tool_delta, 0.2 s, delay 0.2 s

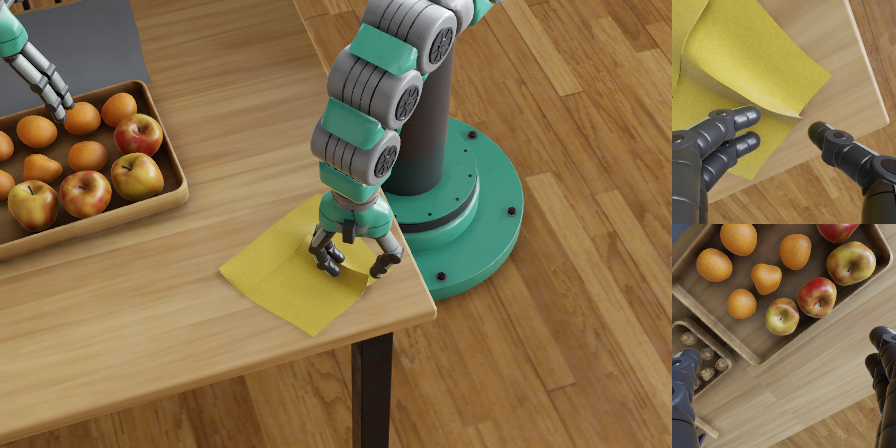R -440 1026 1031, 0 100 0, 96 0 -28, 126, tips 0 -75 146, 12 74 147, -12 74 147. L 5 1210 888, 0 100 0, 97 0 -25, 37, tips 0 28 145, 12 -26 146, -12 -26 147. Camera 1259, -1 78 62, 100 2 0

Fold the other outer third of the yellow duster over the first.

R500500500 L504493507500499406501t500500500i500500500m500500500
